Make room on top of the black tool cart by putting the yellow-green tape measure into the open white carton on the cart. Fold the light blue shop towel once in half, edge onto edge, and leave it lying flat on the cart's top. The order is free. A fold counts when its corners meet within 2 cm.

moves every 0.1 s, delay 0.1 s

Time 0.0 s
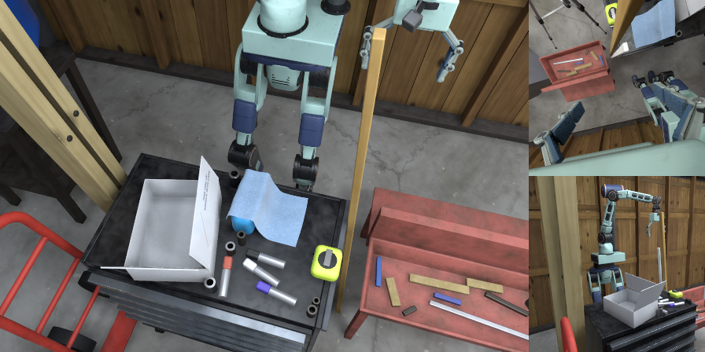C556 R571642409500600500404499527138e521556479

hold
R496501500500499500500
R490502501499497500496
R478505503499493499500
R465508506498489499494
R455510506498486499500
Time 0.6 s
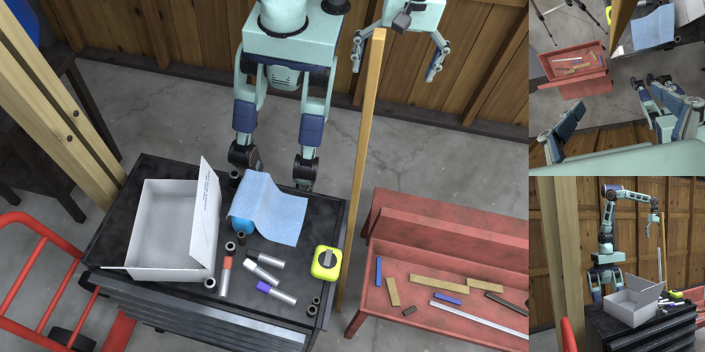C556 R564644410500600499402501520132e519555482

R451512507498484499497
R448513506497483499500
R448513505497483499496
R452514501497482499500
R458516494497482500500
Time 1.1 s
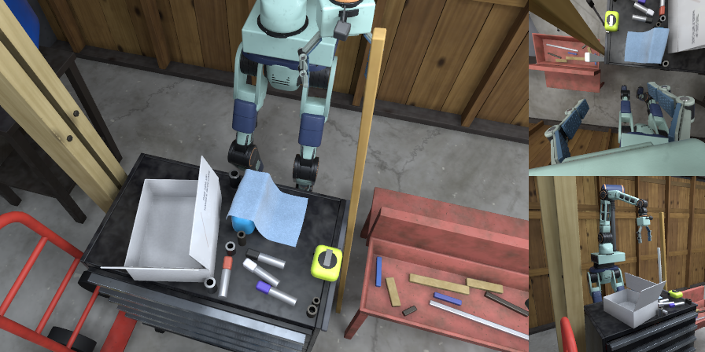C556 R537650413505600495401504488124e515552497

R465518484498482500500
R473519475498482499500
R482521465497482499500
R491522458496482500500
R496523453496483500500
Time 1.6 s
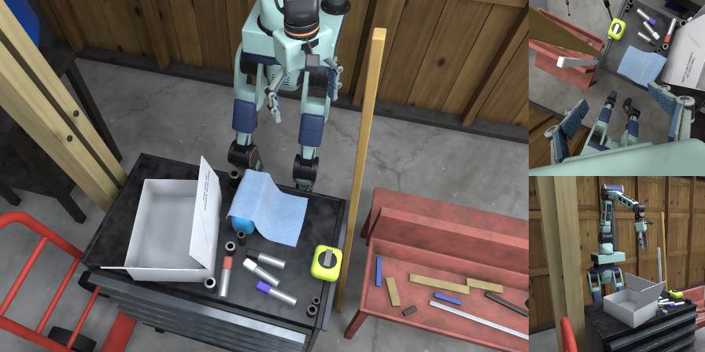C556 R522661400510599493411506455124e512553487

R498523450497483499500
R499523450497483498500
R499523451496483498500
R499524451496483499500
R499525451496483499500
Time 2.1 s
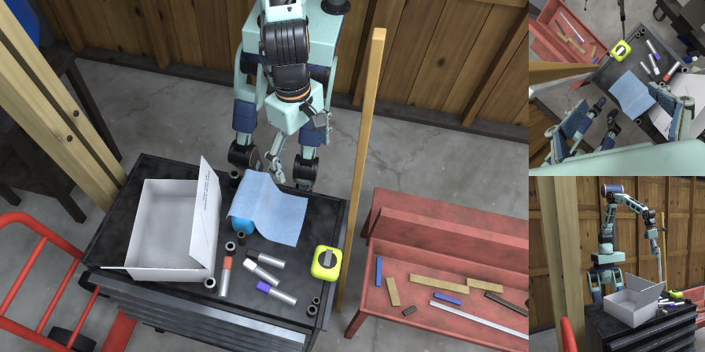C556 R520674374515598492430505428124e504564460

R503530455496483498500
R508536464496484498500
R514541474496485499500
R520546483496487499500
R522546489496489499500
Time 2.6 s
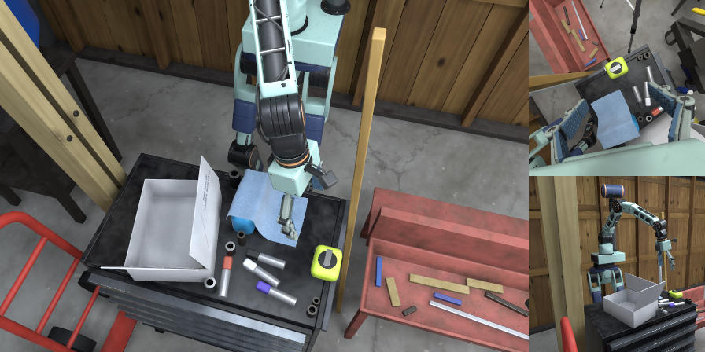C556 R523693354520598493456503410124e499583438

R521544493497490499500
R517534495498492499500
R512522497498495499500
R506510498498497500500
R502503500
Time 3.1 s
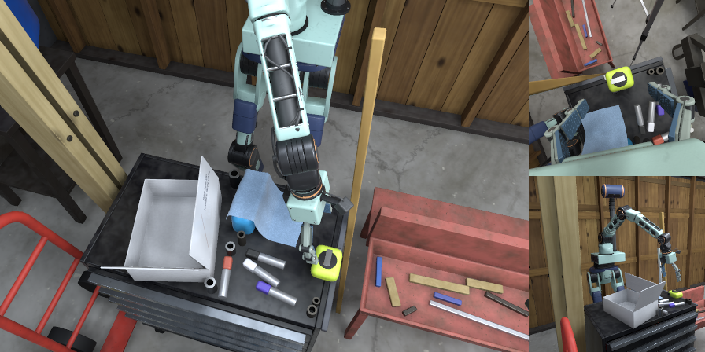C556 R532711351523597493470500405124e500596429

R501501500500500500500
hold
hold
R501503499
R502508498
R504518496500501500500
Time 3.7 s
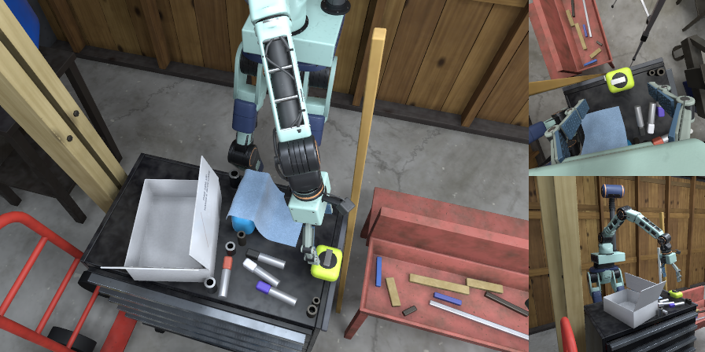C556 R532712351523597493470500405124e500597428

R506528494500502500500
R509536493500502500500
R511540492
R510538495499501500500
R507531497
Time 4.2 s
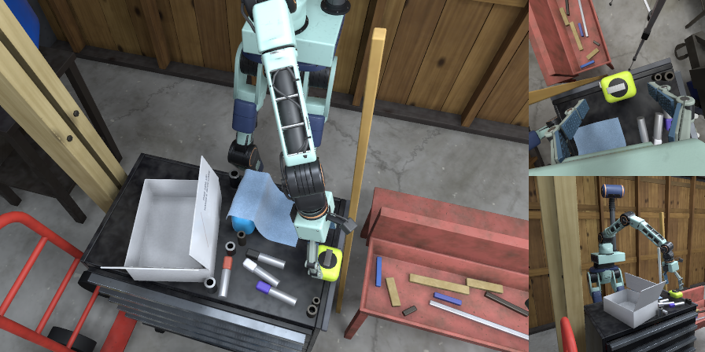C556 R536728348523597493468501405124e503608422

R505522498
R503515498
R502509499
R501503500500500500500
hold
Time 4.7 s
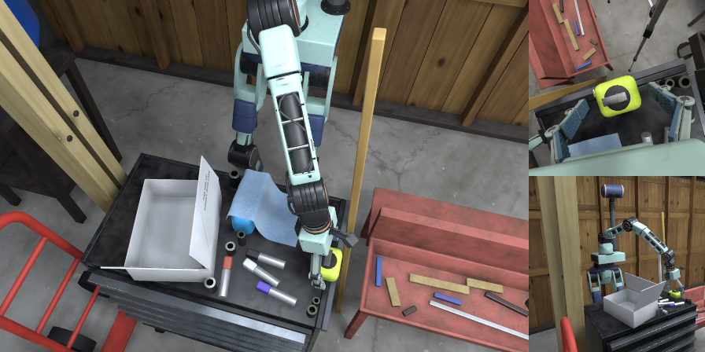C556 R539739347523597492467500405124e505617419

R500500500500500500460
R500500500500500500460
R500500501500500500460
R500500501500500500460
R500500500500500500460
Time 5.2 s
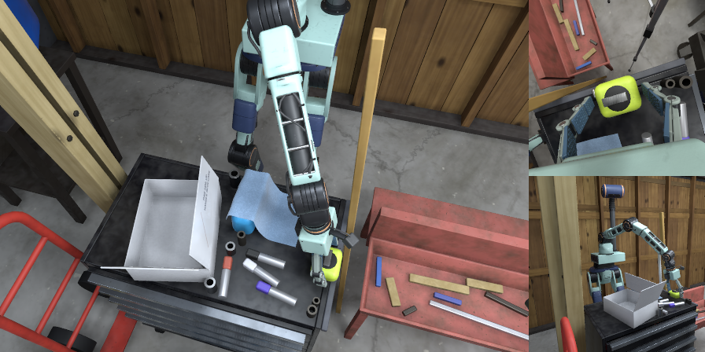C556 R539740347523597492467500405097e505617419

R500500499500500500490
R500500499500500500490
R500500500500500500490
hold
hold
hold
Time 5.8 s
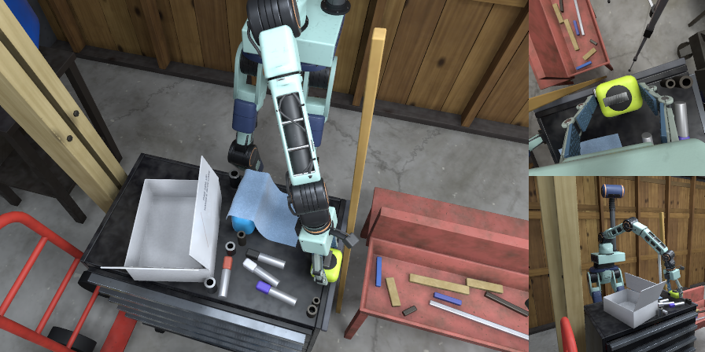C556 R539740347523597492467500405092e505617419

hold
R499494500
R498487501
R495473501
R491461502
R485453502
R481452504
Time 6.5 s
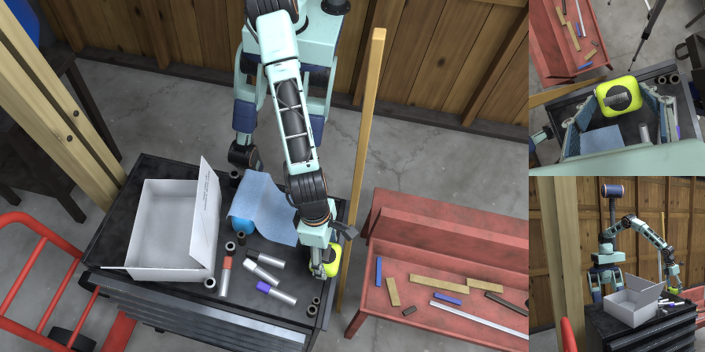C556 R537729347523597492467500406092e503609422

R477454505
R472455505
R468459506
R465461506
R464463507
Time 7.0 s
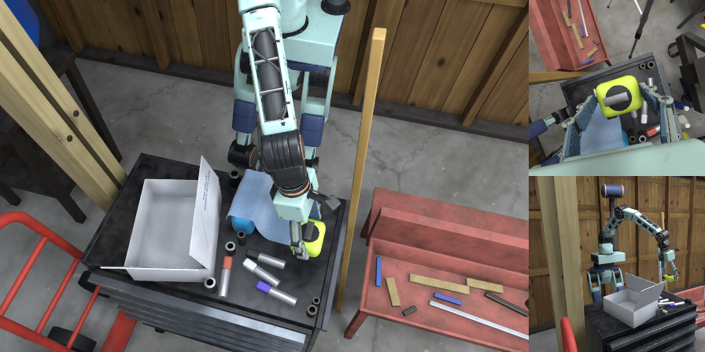C556 R523705350523597492467500406092e496593431

R462463507
R460466508
R457469508
R455475508500499500500
R453479509
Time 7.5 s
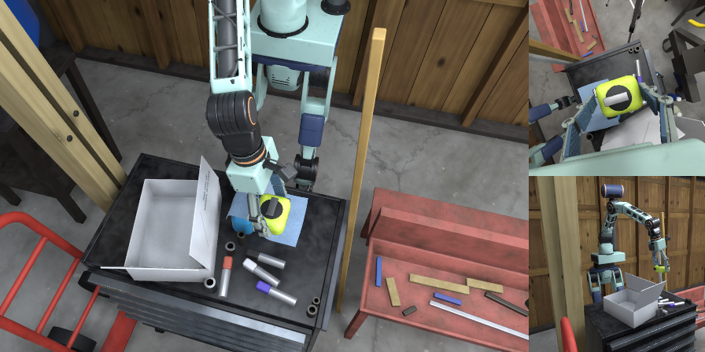C556 R502686354523597492467500406092e487584441

R452485510500498500500
R450489510500498501500
R449494511501497501500
R448497511
R449500511500498500500
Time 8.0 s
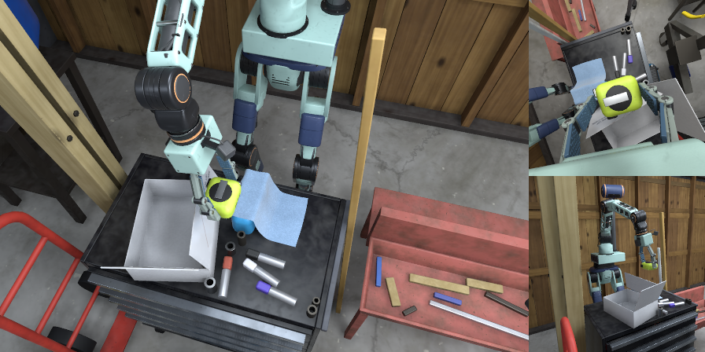C556 R475678359523597493471500404092e476584447

R449503511500497500500
R452511510500497500500
R457521509500498500500
R469534506
R482544504
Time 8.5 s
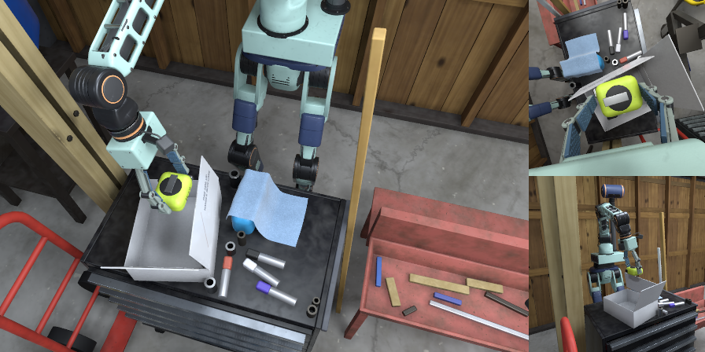C556 R449683365524597495476501403092e464593448

R494546501
R500540500499500501500
R502529500
R502517500
R501507500
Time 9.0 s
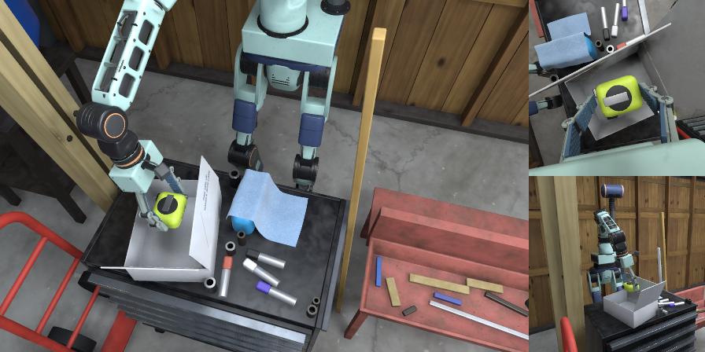C556 R444705366524597494476500403092e459603445

hold
hold
hold
hold
R499503501
R498510503
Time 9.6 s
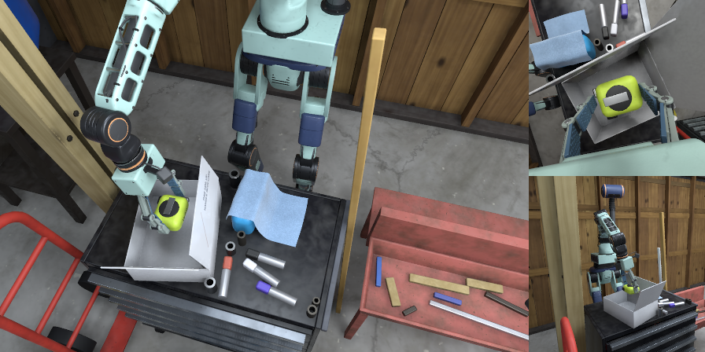C556 R445708366524597494476500403092e459603444

R497520505
R496529506
R496537505
R497541503
R499538501
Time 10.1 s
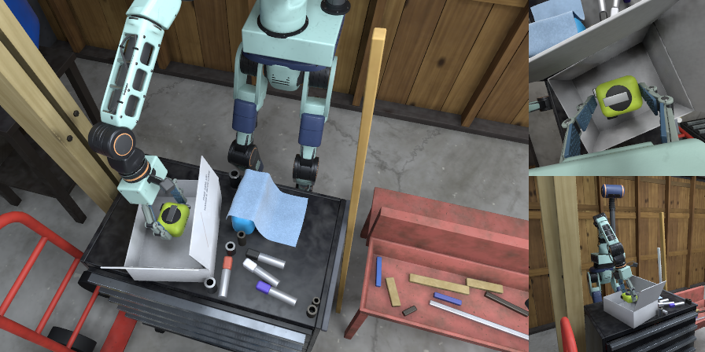C556 R443723368524597494476500403092e456610443

R500530500
R500521500
R500515500
R499511500
R500509500500500500527
